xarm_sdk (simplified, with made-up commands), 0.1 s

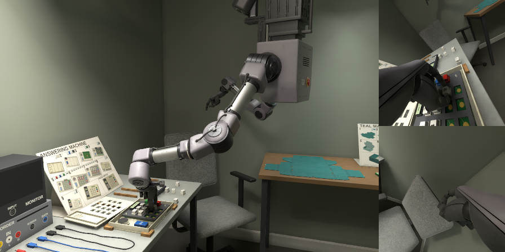R 592 -425 369, 0 0 -100, 100 0 0, 0, tips 33 78 94, 26 110 121, 5 40 64, -11 37 59, -27 36 54. L 401 469 41, 4 -15 -99, -51 85 -15, 13, tips 15 -27 124, 22 -66 126, 5 -43 72, -11 -40 63, -27 -38 57. Base. Camera -374 1344 543, 55 -82 -14, -83 -56 -1
right.set_servo_cartesian([592.2, -425.1, 369.0, 179.9, -0.1, 90.0])
right.set_gripper_position(0)
right.move_thumb(32.7, 77.8, 94.3)
right.move_index(26.4, 110.0, 121.2)
right.move_middle(5.0, 40.0, 63.8)
right.move_ring(-11.2, 37.3, 59.1)
right.move_little(-26.8, 36.1, 54.1)
left.set_servo_cartesian([400.5, 469.4, 40.7, -171.2, -2.6, -149.2])
left.set_gripper_position(116)
left.move_thumb(14.7, -26.7, 124.4)
left.move_index(22.2, -66.2, 125.6)
left.move_middle(5.0, -43.5, 71.6)
left.move_ring(-11.4, -40.3, 63.1)
left.move_little(-27.1, -37.7, 57.1)
base.move(0.0, 0.0, 0.0)

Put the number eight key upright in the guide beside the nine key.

right.set_servo_cartesian([592.2, -425.0, 369.0, 179.9, -0.1, 90.0])
right.move_thumb(32.6, 77.8, 94.3)
right.move_index(26.7, 110.0, 121.2)
right.move_middle(5.0, 40.0, 63.7)
right.move_ring(-11.0, 37.4, 59.0)
right.move_little(-26.6, 36.2, 54.0)
left.set_servo_cartesian([400.4, 469.9, 50.3, -171.2, -2.6, -149.2])
left.set_gripper_position(122)
left.move_thumb(14.8, -26.4, 124.4)
left.move_index(22.3, -65.6, 125.6)
left.move_middle(5.0, -43.5, 73.0)
left.move_ring(-11.5, -40.2, 64.8)
left.move_little(-27.3, -37.5, 58.4)
base.move(-0.2, -0.1, 0.0)
